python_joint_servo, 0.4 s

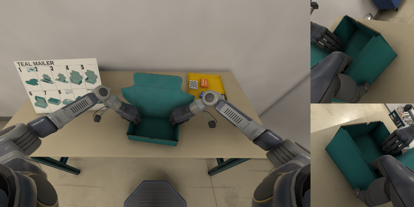R joints 54 55 -90 85 92 -69 -80, 444 -122 880, 12 8 -99, -21 98 5, 12, tips 15 35 124, 20 65 125, 4 60 125, -12 57 122, -28 59 109. L joints 48 63 -95 77 105 -68 -92, 456 124 877, 11 -10 -99, 35 94 -6, 4, tips 16 -40 122, 20 -60 125, 4 -57 124, -12 -56 122, -27 -57 109. Torso joints 637. Base. Head 0 52. Camera 109 0 1491, 61 0 -79, 0 -100 0
right.servo_j([0.941, 0.957, -1.570, 1.487, 1.612, -1.200, -1.404])
right.gripper.move(0.012)
right.move_thumb(0.015, 0.035, 0.124)
right.move_index(0.020, 0.065, 0.125)
right.move_middle(0.004, 0.060, 0.125)
right.move_ring(-0.012, 0.057, 0.122)
right.move_little(-0.028, 0.059, 0.109)
left.servo_j([0.837, 1.096, -1.655, 1.347, 1.836, -1.186, -1.605])
left.gripper.move(0.004)
left.move_thumb(0.016, -0.040, 0.122)
left.move_index(0.020, -0.060, 0.125)
left.move_middle(0.004, -0.057, 0.124)
left.move_ring(-0.012, -0.056, 0.122)
left.move_little(-0.027, -0.057, 0.109)
torso.move(0.637)
base.move(0.000, 0.000, 0.000)
head.move(0.000, 0.907)

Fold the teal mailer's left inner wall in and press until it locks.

right.servo_j([0.940, 0.958, -1.570, 1.486, 1.612, -1.200, -1.405])
right.gripper.move(0.037)
right.move_thumb(0.015, 0.021, 0.124)
right.move_index(0.021, 0.074, 0.125)
right.move_middle(0.004, 0.072, 0.125)
right.move_ring(-0.013, 0.072, 0.122)
right.move_little(-0.028, 0.075, 0.109)
left.servo_j([0.835, 1.095, -1.655, 1.344, 1.835, -1.186, -1.607])
left.gripper.move(0.000)
left.move_thumb(0.018, -0.062, 0.112)
left.move_index(0.020, -0.042, 0.119)
left.move_middle(0.004, -0.051, 0.122)
left.move_ring(-0.012, -0.053, 0.122)
left.move_little(-0.028, -0.055, 0.109)
